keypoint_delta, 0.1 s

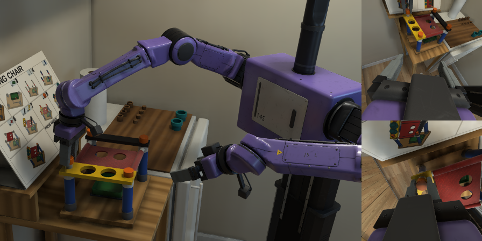R -278 683 1094, -12 99 3, 29 0 96, 28. L 68 595 940, -61 57 55, 67 0 75, 94. Base. Camera 1735, 3 44 90, 100 -7 0

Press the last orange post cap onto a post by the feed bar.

R501504500508500527492500473 L500500500 B500500500
